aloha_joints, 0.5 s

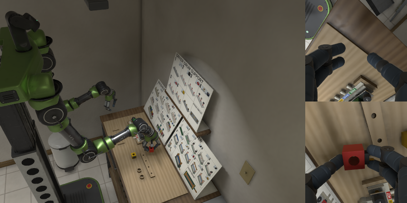R joints -9 10 90 -17 -64 -154, 591 -167 88, -1 0 -100, -97 25 1, 31, tips 0 -24 144, 12 24 146, -12 23 146. L joints 4 -10 119 -20 -74 -150, 446 279 126, -1 0 -100, 83 56 -1, 33, tips 0 25 145, 12 -24 147, -12 -24 147. Torso joints 759. Base. Camera 172 -1090 1353, 31 70 -65, 92 -38 4
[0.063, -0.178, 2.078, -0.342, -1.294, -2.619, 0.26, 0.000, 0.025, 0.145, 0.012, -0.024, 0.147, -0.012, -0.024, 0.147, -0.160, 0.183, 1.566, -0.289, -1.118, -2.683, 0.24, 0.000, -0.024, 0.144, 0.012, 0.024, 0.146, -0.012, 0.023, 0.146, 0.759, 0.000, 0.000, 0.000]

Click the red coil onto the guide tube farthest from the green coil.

[0.063, -0.178, 2.078, -0.342, -1.294, -2.620, 0.26, 0.000, 0.025, 0.145, 0.012, -0.024, 0.147, -0.012, -0.024, 0.147, -0.362, 0.248, 1.621, -0.303, -1.256, -2.670, 0.13, 0.000, -0.006, 0.138, 0.012, 0.009, 0.142, -0.012, 0.006, 0.141, 0.759, 0.000, 0.000, 0.000]
